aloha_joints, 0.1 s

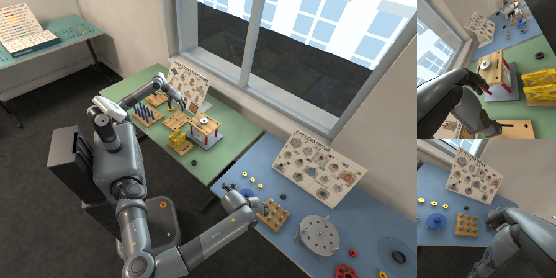R joints 69 108 -66 105 -83 54 -161, 541 -358 305, 0 0 -100, 100 0 0, 96, tips 17 -13 122, 29 106 123, 6 107 125, -18 107 121. L joints -23 53 43 128 85 -87 -19, 389 455 221, 0 0 -100, -87 49 0, 72, tips 17 -2 124, 28 -91 125, 6 -91 125, -13 -40 66. Torso joints 591. Base. Camera 245 -621 1207, 21 59 -78, 95 -30 3
[-0.409, 0.933, 0.755, 2.238, 1.492, -1.513, -0.340, 0.75, 0.017, -0.002, 0.124, 0.028, -0.091, 0.125, 0.006, -0.091, 0.125, -0.013, -0.040, 0.066, 1.211, 1.885, -1.143, 1.838, -1.452, 0.938, -2.815, 1.00, 0.017, -0.013, 0.122, 0.029, 0.106, 0.123, 0.006, 0.107, 0.125, -0.018, 0.107, 0.121, 0.591, 0.000, 0.000, 0.000]

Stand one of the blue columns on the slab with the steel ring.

[-0.408, 0.934, 0.753, 2.238, 1.490, -1.511, -0.339, 0.75, 0.017, -0.003, 0.124, 0.027, -0.091, 0.125, 0.006, -0.091, 0.125, -0.013, -0.041, 0.066, 1.211, 1.885, -1.143, 1.839, -1.454, 0.938, -2.812, 1.00, 0.017, -0.013, 0.122, 0.029, 0.106, 0.124, 0.006, 0.107, 0.125, -0.018, 0.107, 0.121, 0.591, -0.024, -0.001, 0.108]
